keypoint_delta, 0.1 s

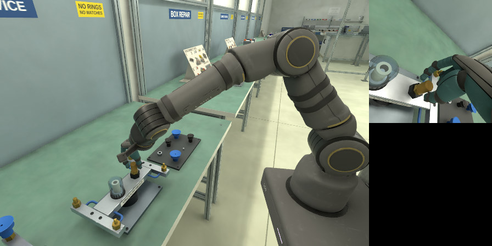R -150 379 438, 0 100 2, -68 -2 74, 6, tips 1 26 104, 26 51 105, 5 38 58. Base. Camera 1301, 0 48 88, 100 0 0

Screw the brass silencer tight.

R500500500496500504504500496t508512499i494489497m500500499 B500500500
